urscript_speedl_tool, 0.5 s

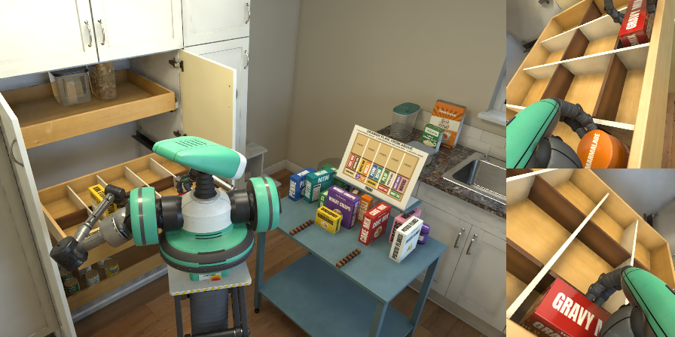R -293 1157 1694, 0 100 1, -68 0 73, 45, tips 16 17 124, 23 77 125, 7 76 125, -10 43 56, -22 41 51. L -506 1149 1502, 0 100 -1, -8 -1 -100, 48, tips 15 -16 124, 24 -79 125, 6 -79 125, -10 -43 56, -22 -42 51. Base. Camera 2153, 2 50 86, 100 -4 0

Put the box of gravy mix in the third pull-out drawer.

speedl(in_tool([0.000, 0.000, 0.000, 0.00, 0.00, 0.00]), a=5) # right
rq_move(116) # right
set_thumb([-0.002, -0.055, 0.010]) # right
set_index([0.000, 0.033, 0.005]) # right
set_middle([0.002, 0.030, 0.007]) # right
set_ring([0.000, 0.000, 0.000]) # right
set_little([0.000, 0.000, 0.000]) # right
speedl(in_tool([0.000, 0.000, 0.000, 0.00, 0.00, 0.00]), a=5) # left
rq_move(107) # left
set_thumb([-0.002, 0.055, 0.010]) # left
set_index([0.004, -0.031, 0.004]) # left
set_middle([0.000, -0.031, 0.006]) # left
set_ring([0.000, 0.000, 0.000]) # left
set_little([0.000, 0.000, 0.000]) # left
set_base([0.000, 0.000, 0.000])
